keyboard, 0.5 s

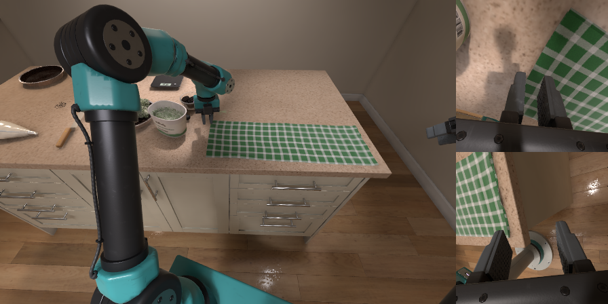R 716 458 486, -37 84 40, 90 43 -5, 55. L -86 511 643, -4 100 -2, 98 5 20, 18. Camera 1500, 0 74 67, 100 0 0

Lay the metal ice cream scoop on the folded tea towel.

L> a24 r33 w57 k2 q31 j9 z22
